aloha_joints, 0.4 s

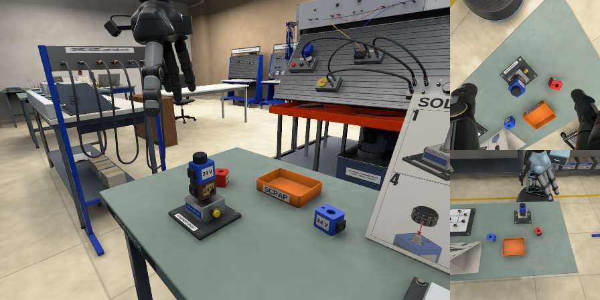R joints 2 17 8 107 -3 56 -57, 651 50 1074, 0 0 -100, 42 91 0, 152, tips 0 -93 176, 30 124 157, 0 90 178, -30 124 157. Torso joints 471. Camera 574 -483 1135, 34 88 -33, 93 -37 -4
[0.039, 0.301, 0.147, 1.872, -0.053, 0.970, -1.003, 1.00, 0.000, -0.093, 0.176, 0.030, 0.124, 0.157, 0.000, 0.090, 0.178, -0.030, 0.124, 0.157, 0.471]

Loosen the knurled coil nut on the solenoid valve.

[0.024, 0.306, 0.126, 1.869, -0.048, 0.968, -0.904, 0.99, 0.000, -0.087, 0.176, 0.030, 0.124, 0.157, 0.000, 0.085, 0.178, -0.030, 0.124, 0.157, 0.471]
